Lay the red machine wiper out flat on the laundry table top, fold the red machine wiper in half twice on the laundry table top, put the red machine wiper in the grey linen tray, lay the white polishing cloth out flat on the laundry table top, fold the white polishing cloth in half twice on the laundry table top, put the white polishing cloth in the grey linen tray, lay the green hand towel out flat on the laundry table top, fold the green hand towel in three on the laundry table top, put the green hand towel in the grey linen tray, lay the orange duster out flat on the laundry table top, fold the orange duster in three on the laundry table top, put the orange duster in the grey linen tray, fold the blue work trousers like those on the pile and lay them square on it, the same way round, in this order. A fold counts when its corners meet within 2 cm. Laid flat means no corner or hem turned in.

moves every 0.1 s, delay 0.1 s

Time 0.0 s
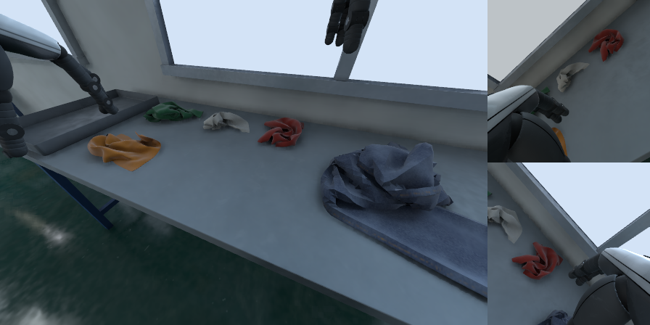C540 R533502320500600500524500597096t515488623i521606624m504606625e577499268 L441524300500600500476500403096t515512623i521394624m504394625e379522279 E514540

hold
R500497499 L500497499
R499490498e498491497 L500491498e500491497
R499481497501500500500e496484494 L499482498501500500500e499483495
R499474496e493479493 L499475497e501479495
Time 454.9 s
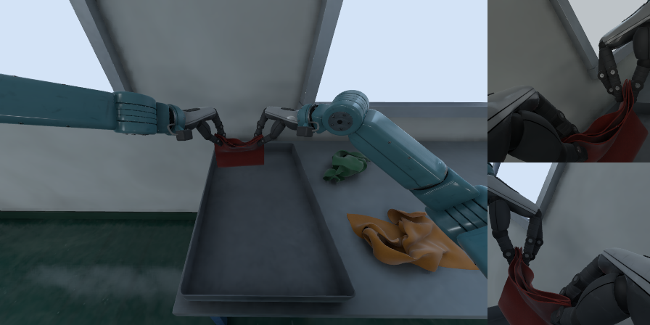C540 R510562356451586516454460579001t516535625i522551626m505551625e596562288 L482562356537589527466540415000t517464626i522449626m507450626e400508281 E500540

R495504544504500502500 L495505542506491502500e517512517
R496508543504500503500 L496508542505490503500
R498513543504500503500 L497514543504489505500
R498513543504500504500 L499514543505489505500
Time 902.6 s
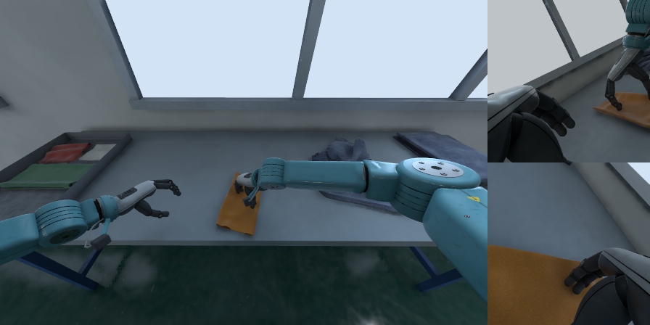C540 R502620344500600500441501581068t515505625i521588625m504588625e581555298 L444602325549583526464546419051t515486625i521420625m504420626e367554241 E500540

R501502499500480500500t500501500
R501503499500480500500i500498500m500499500
R500503499500480500500t500505500i500495500m500498500
R500503499500481500500t500508500i500493500m500497500
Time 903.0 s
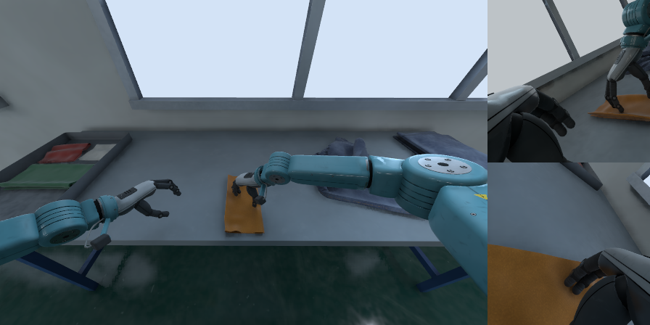C540 R501620343501600500419501559065t516507625i521586625m504587625e583552298 L444602325549583526464546419051t515486625i521420625m504420626e367554241 E500540

R500503500500481501500t499506500i500495500m500497500
R500503499500480501500m500497500
R501503499500480500500i500498500m500497500
R501503499500480500500t499501500e494507501
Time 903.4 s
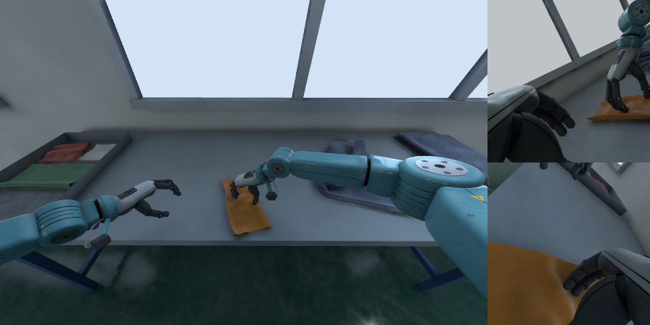C540 R501620343501600500406501534056t516511625i521582625m504583625e581554298 L444602325549583526464546419051t515486625i521420625m504420626e367554241 E500540

R500503499500480500500m500498500
R500502499500480500500m500498500
R500502499500481501500
R500503499500481501500
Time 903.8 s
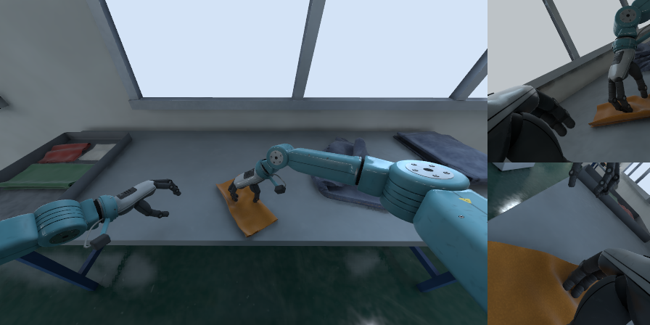C540 R501620343501600500400501507054t516511625i521581625m504581625e577557298 L444602325549583526464546419051t515486625i521420625m504420626e367554241 E500540

R500503498500480500500
R500503497500480500500
R500503495499481501500
R500503493499482501500
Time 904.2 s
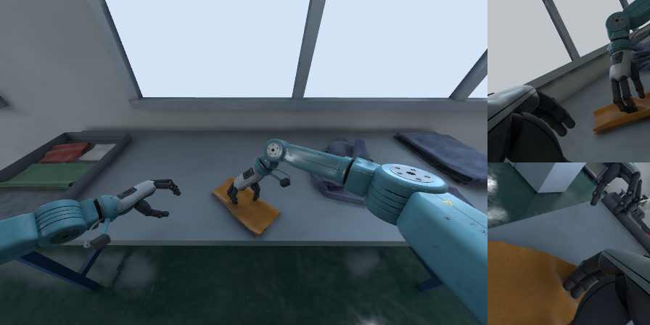C540 R501620342501600500401501483054t516511625i521581625m504581625e573559299 L444602325549583526464546419051t515486625i521420625m504420626e367554241 E500540

R500503492500482500500
R500503492500482500500
R499503492500482501500e484499501
R500503492499482501500e483498501
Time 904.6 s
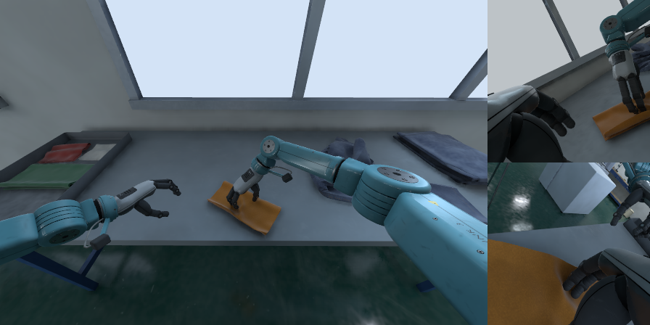C540 R501620339501600500409501459055t516510625i521580625m504580625e567560299 L444602325549583526464546419051t515486625i521420625m504420626e367554241 E500540

R500503493500482500500
R499503493500482500500t500501500
R500503492499482500500
R500503492499482500500
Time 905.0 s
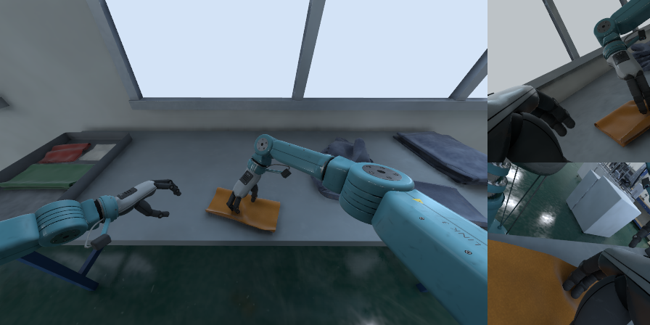C540 R501620336501600501422501437056t516510625i521580625m504580625e560559300 L444603325549583526464546419051t515486625i521420625m504420626e367554241 E500540

R500503493499483500500
R500502495499489501500
R500502497499495501500
hold
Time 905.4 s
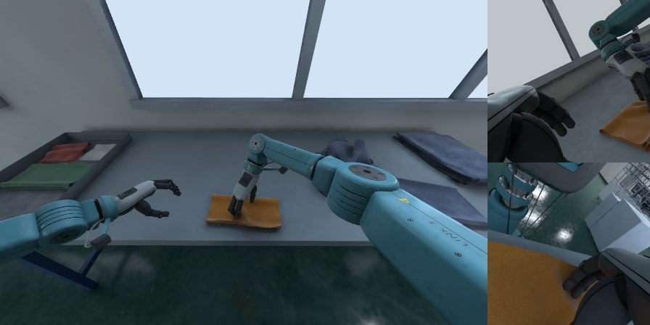C540 R501620334500600500435500424056t516509625i521580625m504580625e554559300 L444603325549583526464546419051t515486625i521420625m504420626e367554241 E500540

hold
hold
R500503491500499500500
R500502482
R501502477
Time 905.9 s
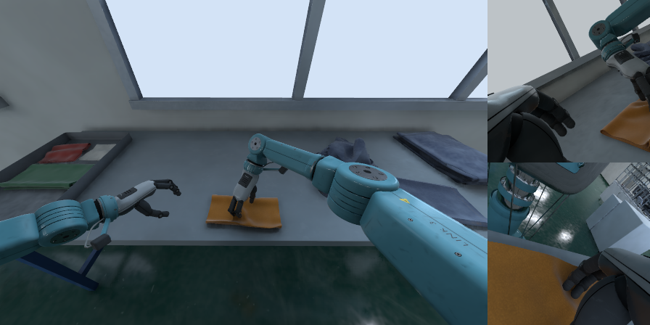C540 R501620333501600500436501423056t515509625i521580625m504580625e555559300 L444603325549583526464546419051t515486625i521420625m504420626e367554241 E500540

R501503477499499501500e523502499
R501503477
R501503477499498500500
R501503476
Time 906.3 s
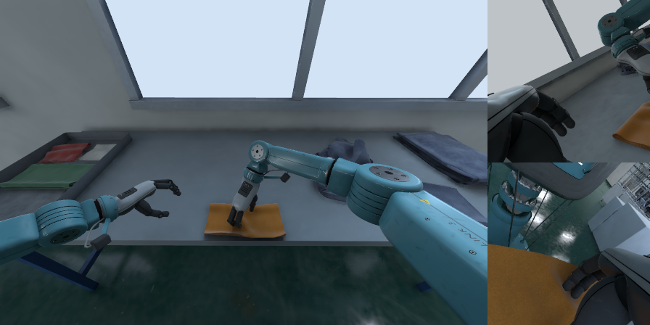C540 R501620322500600501437501422056t515509625i521580625m504580625e567560299 L444603325549583526464547419051t515486625i521420625m504420626e367554241 E500540

R501503478
R501503485499499500500
R501501494
R501494499499502500500
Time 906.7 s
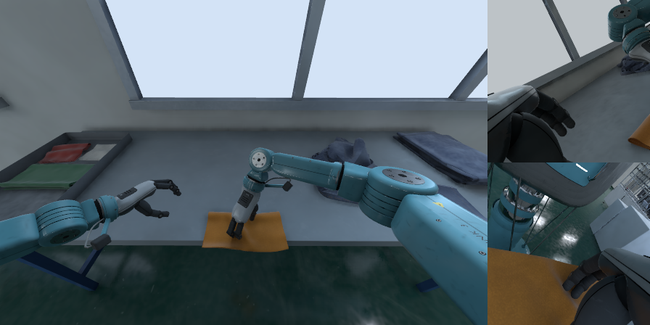C540 R501620315501600501438501421056t515509625i521580625m504580625e570561299 L444603325549583526464546419051t515486625i521420625m504420626e367554241 E500540

R501486501499505501500
R501481501499506501500
R502480500499507500500t500498500i500504500m500505500 L501500500501500499500t500501500i500499500m500499500
R504486500498510501500t500495500i500508500m500508500e515492499 L502501498502500499500
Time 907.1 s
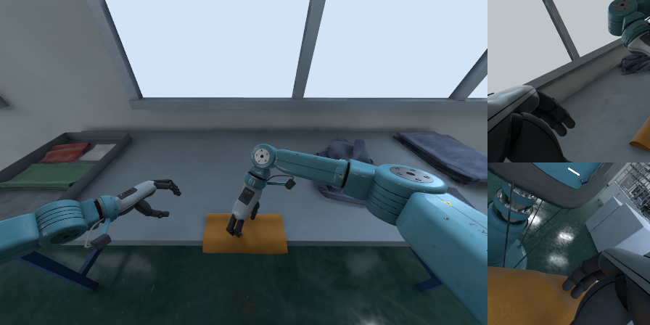C540 R501615315500600500434500425055t515511625i521580625m504580625e573559299 L444603325549583526464546419051t515486625i521420625m504420626e367554241 E500540

R505492501497514502500t500498500i500504500m500503500 L504501496503500499500t500502500i500499500m500499500
R507496501496516503500t500496500i500504500m500504500 L505502495503500499500m500499500
R507496501496516503500i500503500m500503500 L505502495503500498500i500499500m500499500
R508496501496516503500 L505502495503500498500m500499500
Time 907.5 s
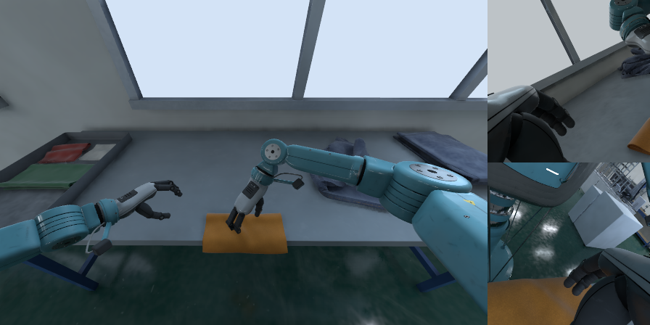C540 R503611315498600496421496438064t515507625i521586625m504586625e580557297 L445603324550581529464550421054t515487625i521419625m504419626e367557239 E500540

R508495501496517502500t500498500 L505502495503500499500t500502500i500498500m500498500
R508496501495517502500 L505502495503500499500
R508497501496516503500i500501500m500501500 L504502495503500498500
R507497501496516503500e520498491 L505503495503500498500
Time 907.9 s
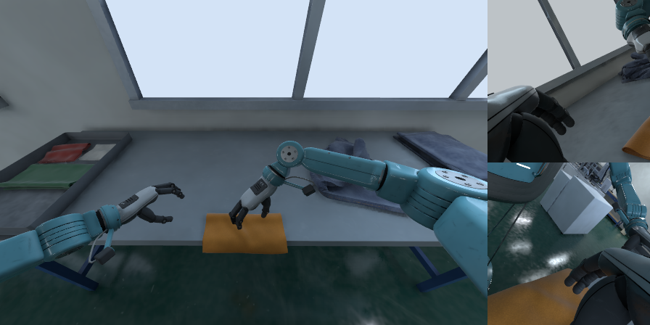C540 R506609316492599491408489463070t515504625i521589625m504589625e591558293 L447603322552579533466555424057t515489625i521417625m504417625e368563235 E500540

R507495501496517503500 L505503495504500499500t500501499i500499500m500499500
R507495501496517503500 L505502495504500499500
R508496500496516503500t500499500m500501500 L505502495503500499500t500502500i500498500m500498500
R507496501496516502500 L506501495503500498500
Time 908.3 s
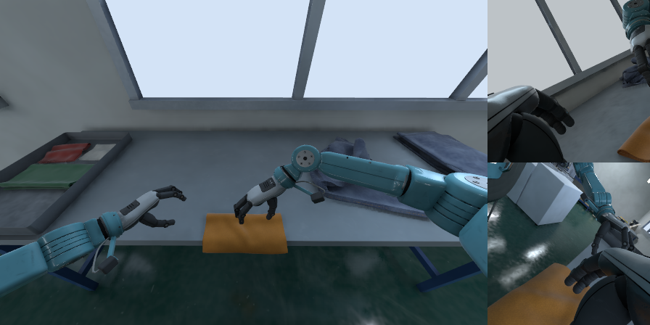C540 R509607316486598488403484484071t515504625i521590625m504590625e598557290 L449604320554576537467559426058t515490624i521416625m504416625e369568232 E500540

R507496501496516502500i500501500 L505501496503500498500
R507496501496516503500 L505502496503500499500
R508496500496516504500 L506502495503500499500t500501500i500499500m500499500
R509499497498515506500e520497484 L507502493504500499500
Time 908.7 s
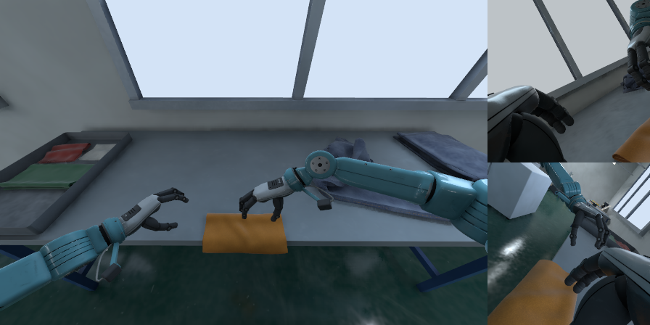C540 R512605316480597487402481508072t515503625i521590625m504590625e605557285 L452605318555573540468563429062t515492625i521415625m504415625e371572229 E500540

R509501493501514508500m500501500 L508503492504499498500t500502500i500498500m500498500
R508501492503513510500 L508503492504499498500
R508502492503513511500 L508502491504499499500i500498500m500498500
R508502492503513511500 L508502491504499499500
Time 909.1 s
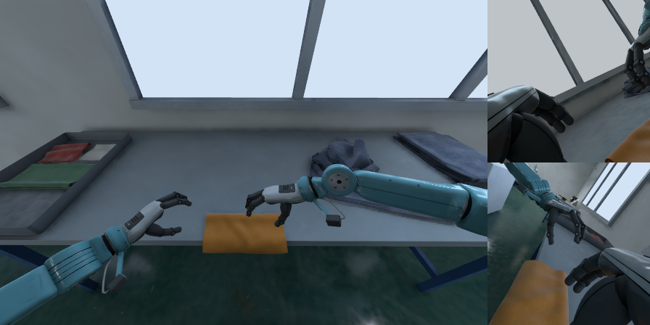C540 R515605314467594492409470528073t515503625i521590625m504591625e614557277 L455606315557570544470567432065t515493625i521413625m504413625e375579223 E500540

R509502492503513510500t500499500i500501500 L508503491504498499500t500502500
R509503492503513510500 L509503491504499499500i500499500
R508502492503513510500 L509502491504499499500m500499500
R507502492503512510500 L508502492504499499500i500499500
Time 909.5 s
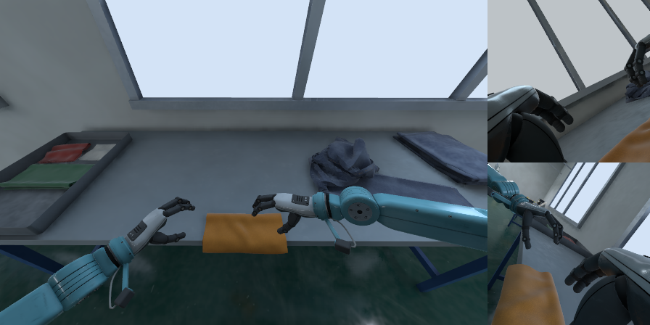C540 R518606311451587506423454545074t515503625i521591625m504591625e623559265 L459607311557566550472572436068t515495625i521412625m504412625e381587216 E500540

R506502492502511510500m500501500 L507502492503499499500t500502500i500498500m500498500
R506502492502511510500 L507503492503499499500
R506502493503511509500 L507503492503499499500
R506503493503511508500e498533460 L508502492503499499500i500499500m500499500
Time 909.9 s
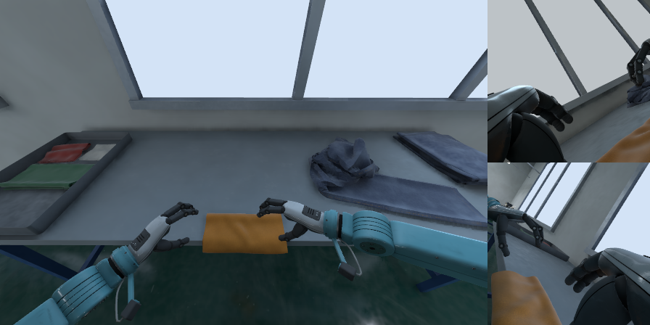C540 R520606309442580516437443553074t515502625i521591625m504592625e625569254 L461607308557563554474575439071t515496625i521410625m504410625e384590211 E500540

R506503492503512509500e494532458 L508502492503499499500
R506503491504512509500t500499500i500501500e489535452 L509503492504499499500t500501500i500499500m500499500
R505507490506512507500 L511505490504498499500
R503509489508512504500 L512506489504497499500t501502500i500499500m500498500
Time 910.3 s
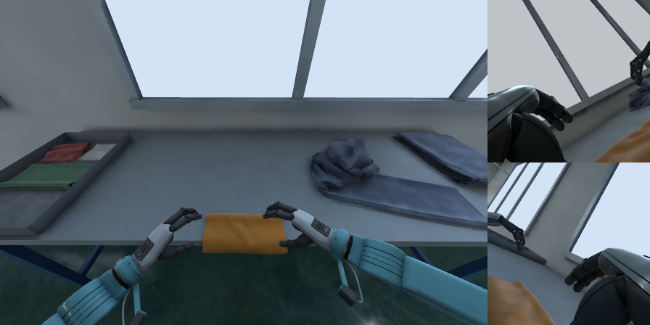C540 R522606306436571530454434559075t515502625i521592625m504592625e623582236 L465608305557559558476579443072t515497625i521409625m504410625e390594206 E500540

R503510487509512503500 L512507489504497500500
R503510486509512503500t500499500m500501500 L512507490504497500500i500498500
R502510486509512503500 L512507490503497500500
R501510487509511503500i500501500 L512507490503497499500t500501500m501499500
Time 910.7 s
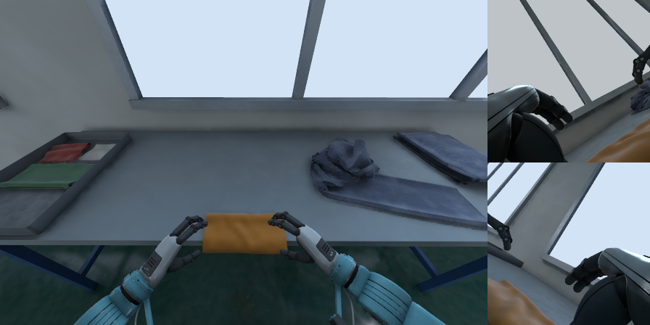C540 R524609301438562548469424557076t515501625i522592625m504592625e611595213 L470611301554555563479582447075t515498625i521408625m504408625e399598198 E500540

R501510487510511503500 L512507490503497499500
R501512489509511502500 L511508491503497500500m500499500
R499515495506508501500 L507512496503498500500
R498517501503505501500 L503517501503498499500
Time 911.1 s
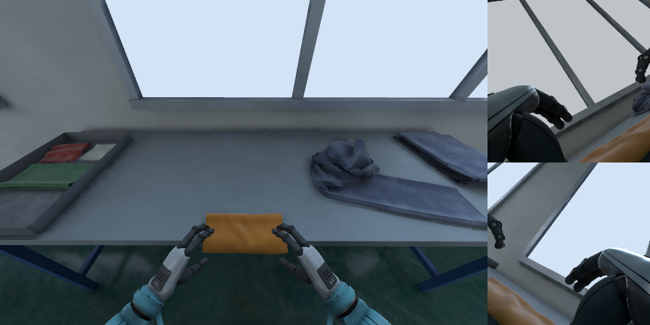C540 R525613297446552566481416550077t515501625i522593626m504593625e595600194 L475613297552552568482585450077t515499625i521407625m504407625e409601191 E500540

R499519503502503501500 L502520504
R499517503502503500500 L501518504502499499500
R499510502 L501510502
L500503501
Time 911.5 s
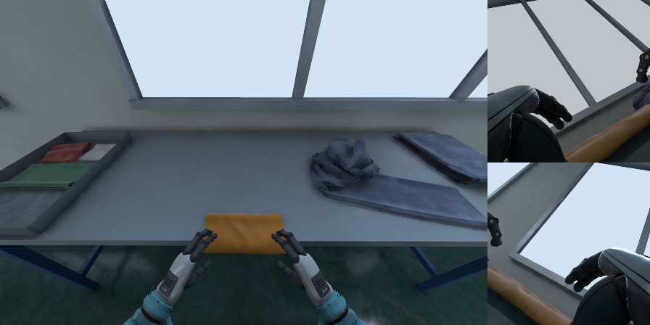C540 R525621297449549571484414548077t515501625i522593626m504593625e587602192 L476621298551548571484586452077t515499625i521407625m504407625e415603191 E500540

hold
hold
R501500505500505499500t500498500 L499500504500495502500t500501500
R501500509500510498500t500503500i499497500m500498500 L498500509500490503500t500497500i500503500m500502500
R501499511501512497500t500500499i500499500m500499500 L498499511500488503500t500499500i500501500m500501500
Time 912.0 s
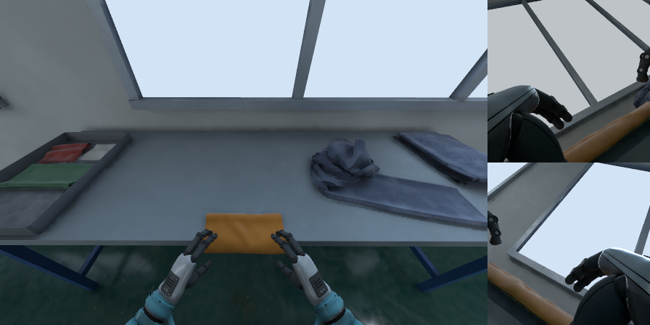C540 R525622299454549574486414548078t515500625i522593625m504593625e581604190 L475622299547549574485587452078t515500625i521407625m504407625e421604190 E500540

R501499512501511497500t500502500i500498500m500499500 L498499512501488503500t500497500i500502500m500502500
R501500512500507498500t500510501i500492501m500495500 L498500511t500490500i499507500m500504499
R501500511500503499500t500504500i500496500m500496500 L499502511500497501500t500497500i500504500m500504500
R500501511500501500500t500504500m500499500 L499502511i500501500m500501500
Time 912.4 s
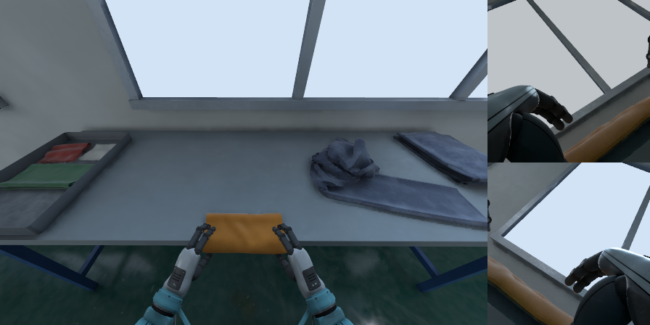C540 R525621304465550579489414549071t515504625i521589626m504591625e572605189 L474621304535549580489587451070t515495625i521411625m504410625e429606189 E500540

R500501510t501509500i500495500m500497500 L500500510t500495500i500505500m500504500
R501498504t500501500i500497500m500495500 L499497504t500497500i500505500m500505500
R501493499t500503500i500496500m500493500 L499493499t500495500m500507500
R501491496t500502499i500496499 L499491497i500505500
